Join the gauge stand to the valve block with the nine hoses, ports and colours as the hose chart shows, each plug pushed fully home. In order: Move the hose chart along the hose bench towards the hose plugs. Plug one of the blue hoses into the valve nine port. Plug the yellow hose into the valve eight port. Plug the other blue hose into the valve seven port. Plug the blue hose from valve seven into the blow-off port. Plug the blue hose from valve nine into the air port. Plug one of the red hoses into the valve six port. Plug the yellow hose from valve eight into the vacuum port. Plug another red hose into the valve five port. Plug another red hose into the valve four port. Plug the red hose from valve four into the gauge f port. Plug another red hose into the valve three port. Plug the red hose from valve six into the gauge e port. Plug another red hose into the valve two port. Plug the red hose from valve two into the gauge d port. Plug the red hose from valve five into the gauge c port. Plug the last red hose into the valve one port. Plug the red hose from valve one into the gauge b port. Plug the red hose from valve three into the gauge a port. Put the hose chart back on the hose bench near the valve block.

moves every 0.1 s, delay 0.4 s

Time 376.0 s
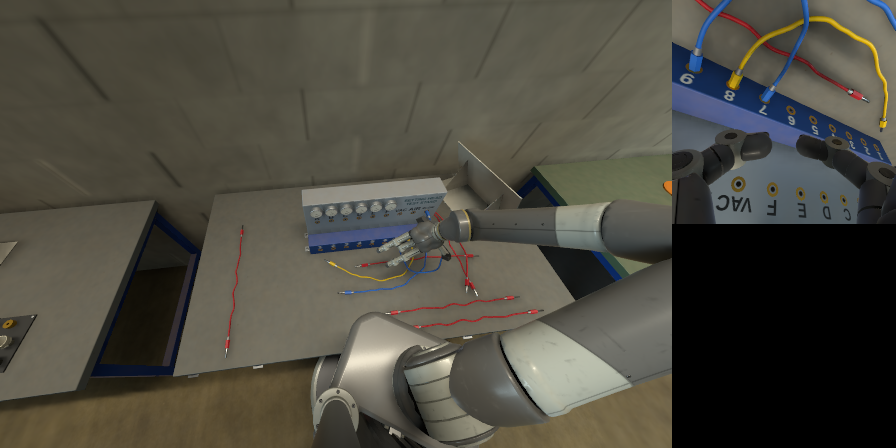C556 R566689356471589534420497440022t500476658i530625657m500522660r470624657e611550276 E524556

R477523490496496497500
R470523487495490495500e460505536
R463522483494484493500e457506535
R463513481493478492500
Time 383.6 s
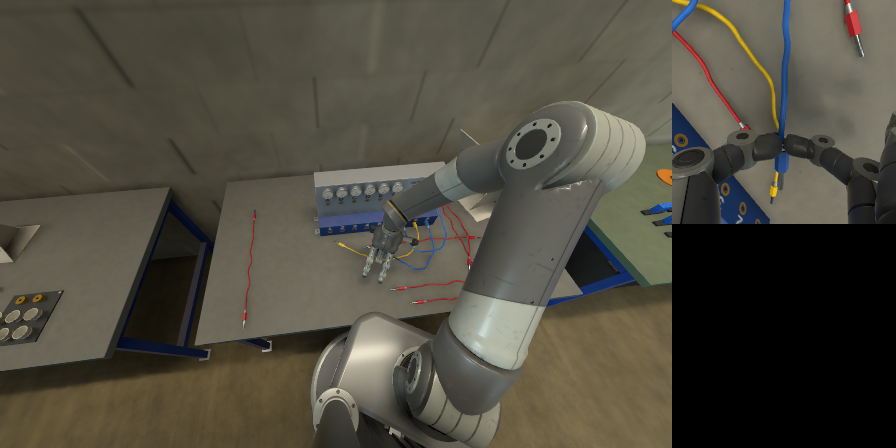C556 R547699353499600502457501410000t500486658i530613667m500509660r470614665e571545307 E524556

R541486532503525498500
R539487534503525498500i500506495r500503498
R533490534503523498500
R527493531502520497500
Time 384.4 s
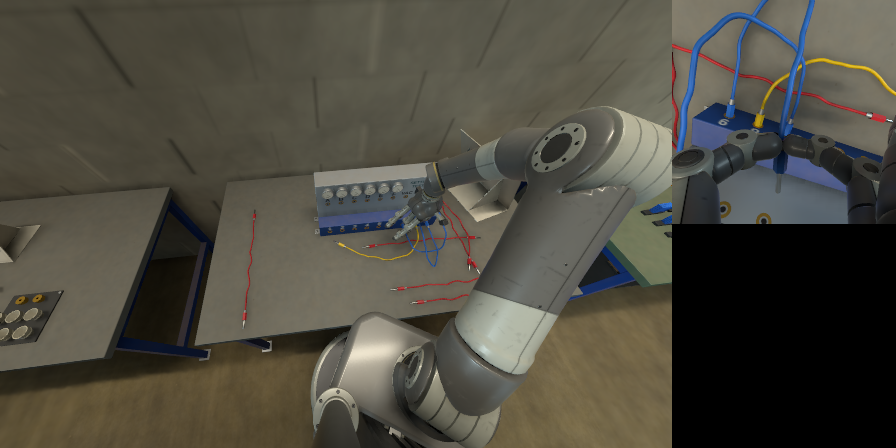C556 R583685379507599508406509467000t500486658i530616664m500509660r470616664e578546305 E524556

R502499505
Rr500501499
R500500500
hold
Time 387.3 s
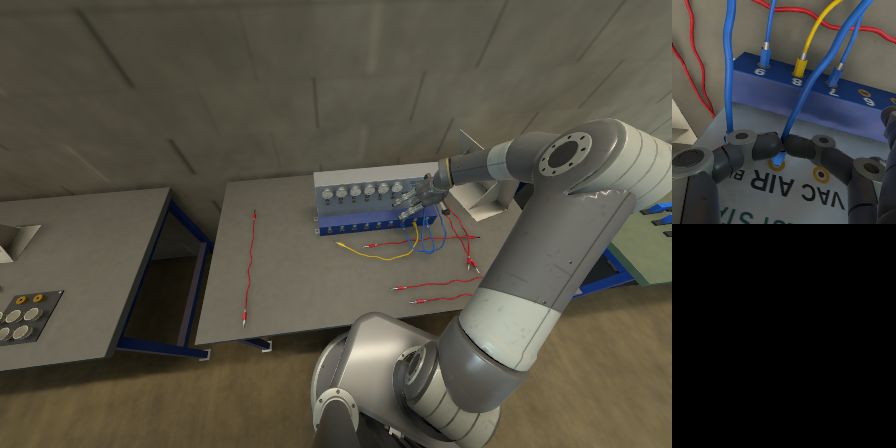C556 R590683401503594533405513471001t500485659i530604672m500510660r470605671e584551307 E524556

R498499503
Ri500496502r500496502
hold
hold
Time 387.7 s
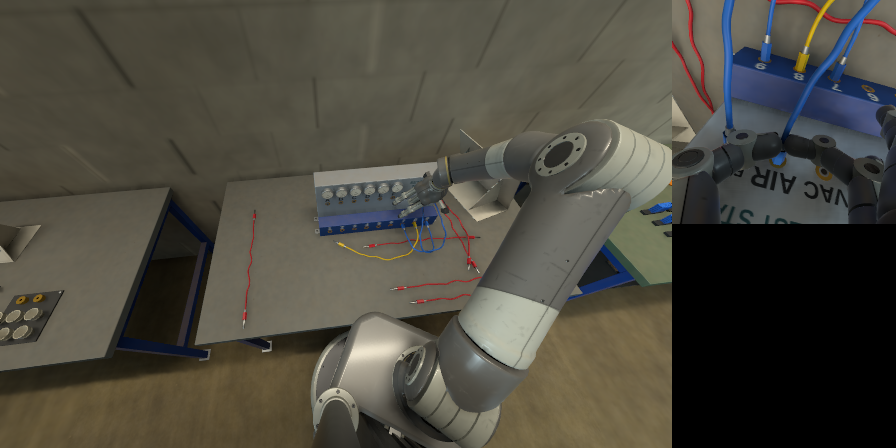C556 R590684402503594533405514472001t500486659i530601673m500510660r470602673e584551307 E524556

Rt500510494i500502499m500486492r500503498
Rt500504496i500514493m500494495r500514492
Rt500498498i500521488m500504499r500523486
Rt500496499i500517490m500507500r500523485
Rt500495499i500516489m500508501r500515488
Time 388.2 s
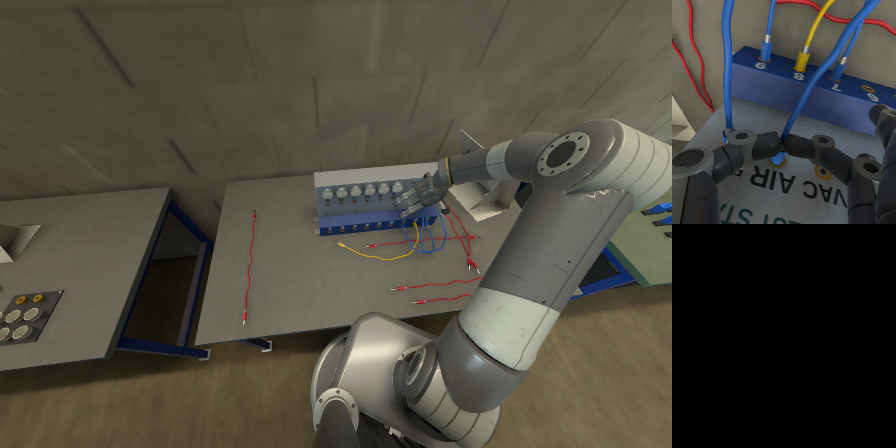C556 R590683401504594534405514471001t500485659i530595676m500510660r470596676e584550307 E524556

Rt500495500i500512490r500508493
Rm500502500
Rt500496501r500505496
R500497503
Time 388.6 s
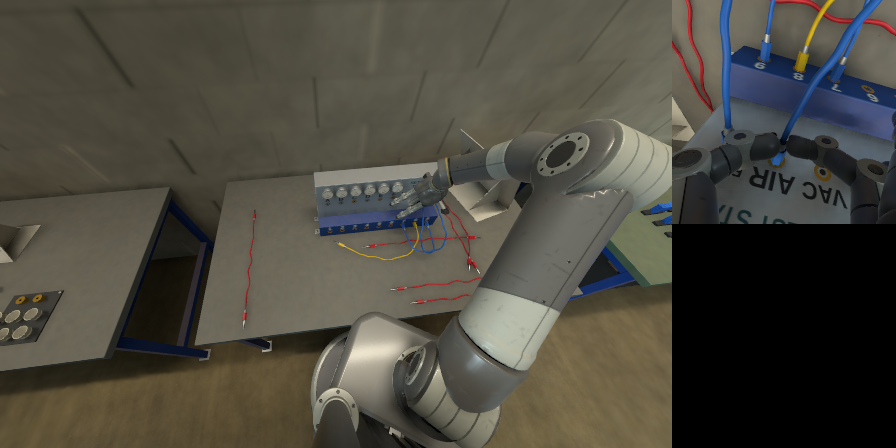C556 R590684401503594534405514471007t500484657i530614665m500514659r470619662e584551307 E524556

R500495502
R500493499t500499501
R500490495t500501500
R498486490499500500500
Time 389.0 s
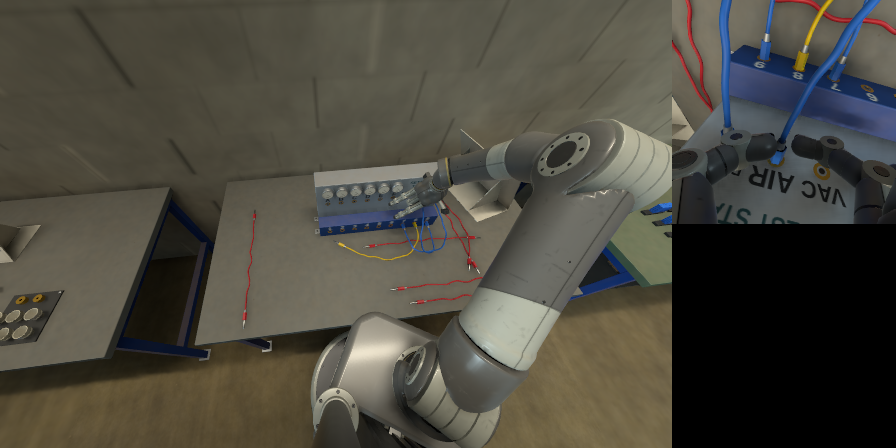C556 R589683402503594534405514471013t500481656i530625657m500517660r470623659e585551307 E524556

R495486482496501499500
R491484473494501499500t500496500m500505500
R487480467493500499500e484478479
R486477460493498499500e484476473
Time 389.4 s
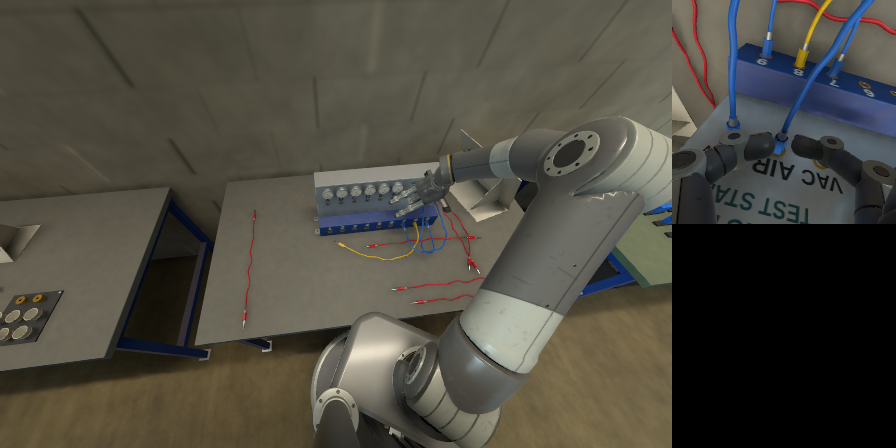C556 R589679401503594534405514471014t500479658i530625657m500517660r470625657e584549304 E524556

R485477453494495500500e487475466
R486480447494491501500
R487485444495487501500
R488493445497484501500
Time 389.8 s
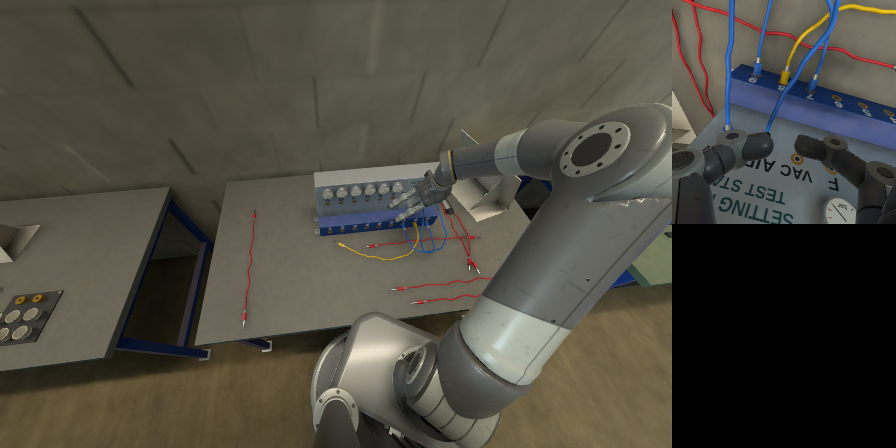C556 R585671388505596527406513470021t500477658i530625657m500521660r470625657e579541297 E524556

R490503447498481502500
R492515450498478503500
R495526456499476504500
R497536464499475504500
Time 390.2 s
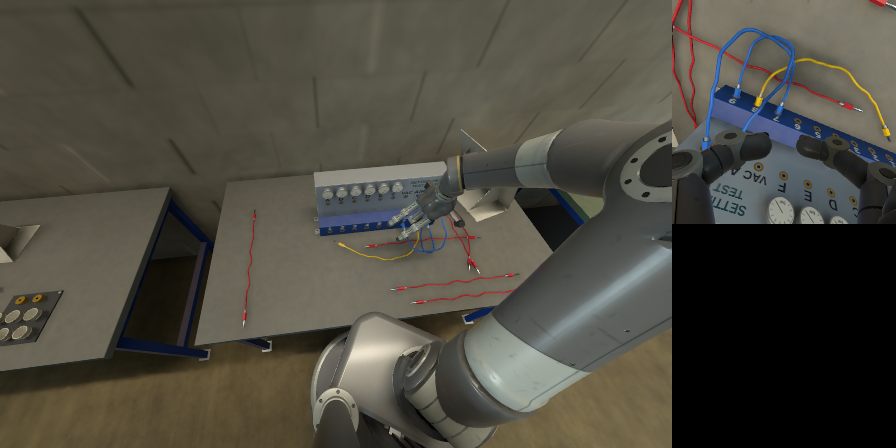C556 R579664365501598521412511454023t500476657i530625656m500522660r470625657e574530280 E524556

R498542469498476504500e551522506
R496546473497478502500e553528512
R494547475497480500500e539528522
R490544477496483497500e515522533
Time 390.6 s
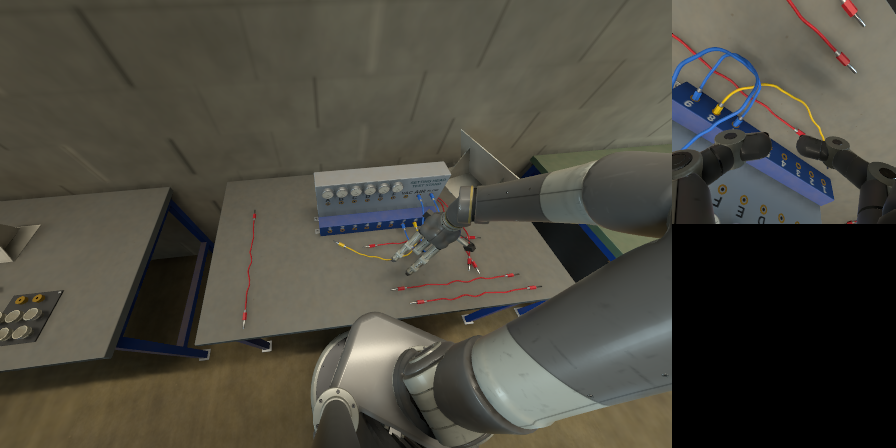C556 R575672344491598519432508427023t500476657i530625656m500522660r470625657e577527269 E524556

R488537480495486494500e493514540
R487531481494487491500e480509543
R489521484493486488500e471505540
R491512488493485486500e467502534
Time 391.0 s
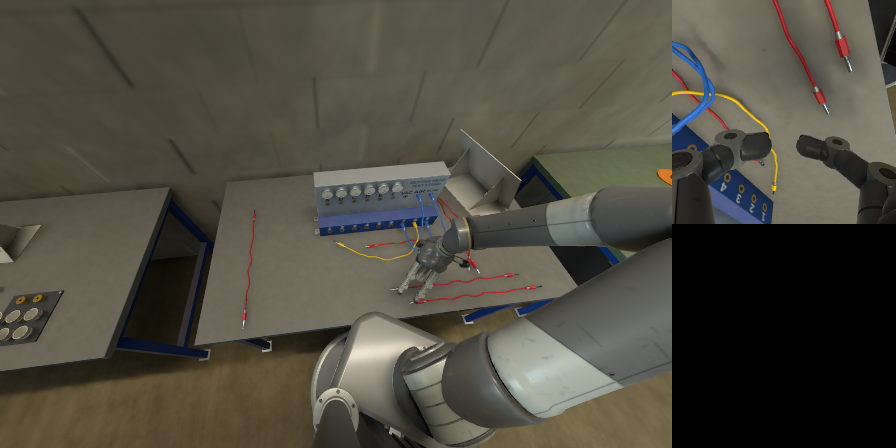C556 R573692332484598511460503408023t500476657i530625656m500522660r470625657e597538275 E524556

R494505492495486486500e468499525
R497501495497489488500e471498519
R499499499498492491500e477498513
R500499501498495494500
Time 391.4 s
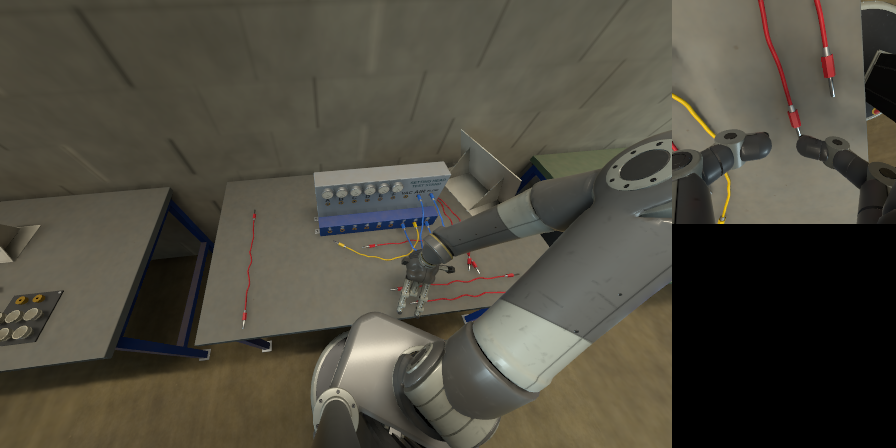C556 R568705324496600499482498402023t500476657i530625656m500522660r470625657e592543292 E524556

R500500501499497496500
hold
hold
hold
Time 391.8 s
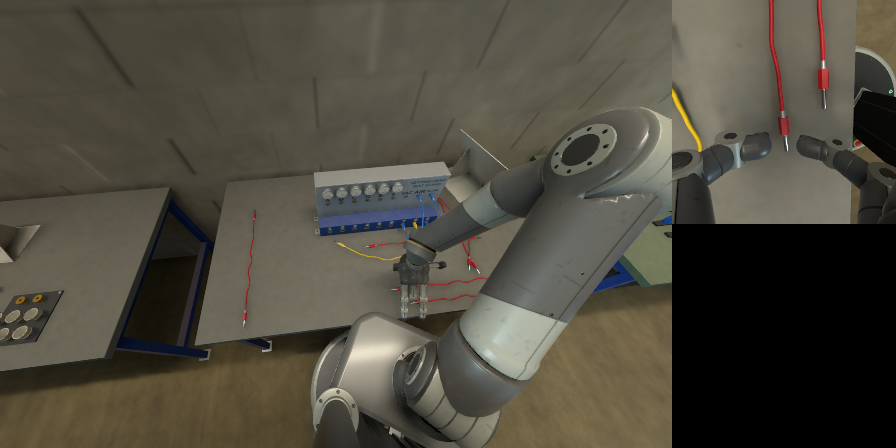C556 R567706322511599495497496400023t500476657i530625656m500522660r470625657e580543300 E524556

R501505500t500501500
R503512499t500505499i500497503m500494498r500497502
R504517499t500503500i500500501m500497500r500499500
R504520499t500504499i500498502m500493498r500498502
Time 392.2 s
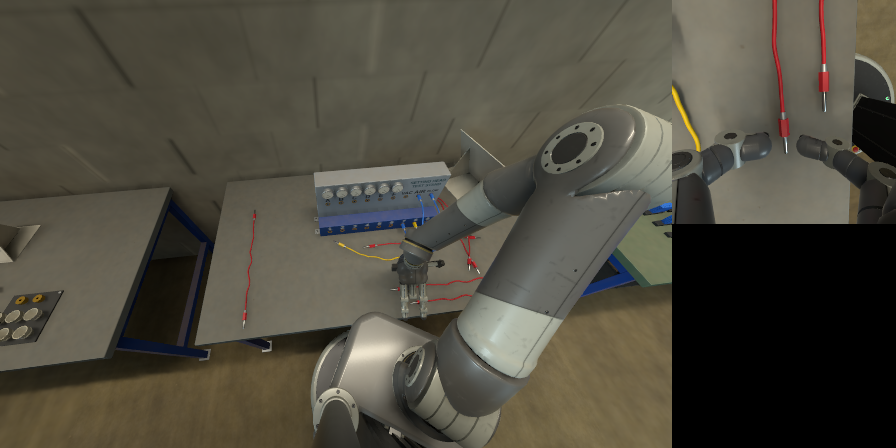C556 R567706322514599495499495400023t500476657i530625656m500522660r470625657e578544302 E524556

R504522499t500509496i500494505m500486493r500495504
R503521500500500500500t500501500i500499500m500497499r500501500
R503518500t500498502i500505496m500504503r500502498
R502514499i500503497
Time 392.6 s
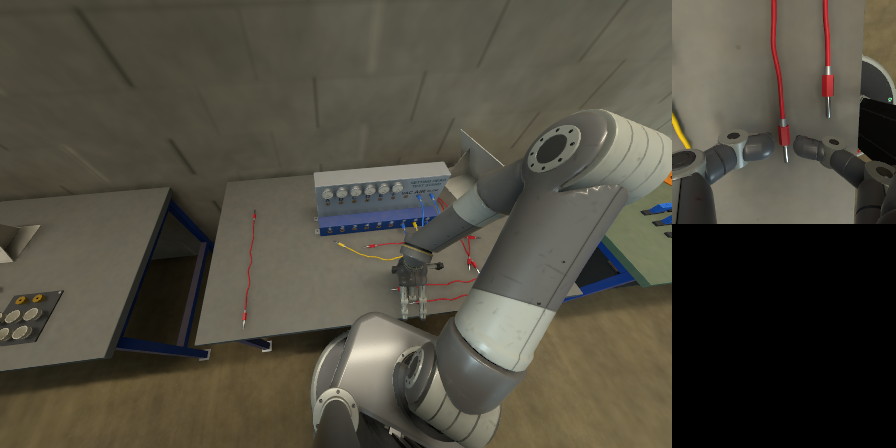C556 R568711322514599495499495400016t500479657i530624657m500519659r470623658e578547306 E524556

R501510499i500503497
R501507499i500505496
R501503500i500509492m500501500
Ri500509492
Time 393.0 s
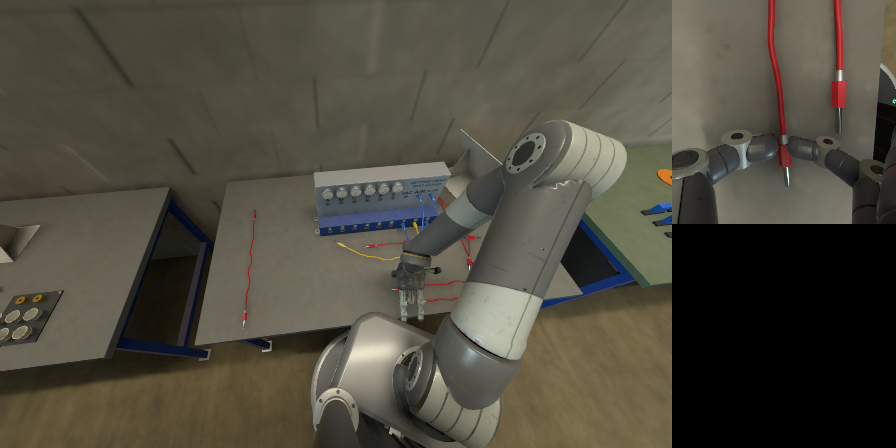C556 R570720321514599494499494400011t500481657i530620661m500515659r470623658e579555313 E524556

Rt500505501i500504496m500495500
Rt500504501
Rt500504501
Rt500503501m500495500
